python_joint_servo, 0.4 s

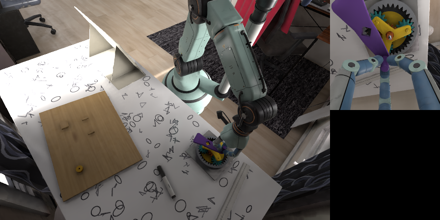R joints -53 7 105 -13 60 -62, 287 335 128, 0 -1 -100, -52 86 -1, 7, tips 0 -12 146, 10 6 146, -10 5 146. Torso joints 48. Base. Camera 686 252 753, -54 -26 -80, -54 84 9
arm.servo_j([-0.933, 0.125, 1.838, -0.229, 1.047, -1.078])
arm.gripper.move(0.007)
arm.move_thumb(0.000, -0.012, 0.146)
arm.move_index(0.010, 0.006, 0.146)
arm.move_middle(-0.010, 0.005, 0.146)
torso.move(0.048)
base.move(0.000, 0.000, 0.000)

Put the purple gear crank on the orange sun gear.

arm.servo_j([-1.030, 0.188, 1.813, -0.245, 1.030, -1.008])
arm.gripper.move(0.012)
arm.move_thumb(0.000, 0.008, 0.134)
arm.move_index(-0.014, -0.008, 0.127)
arm.move_middle(0.014, -0.010, 0.127)
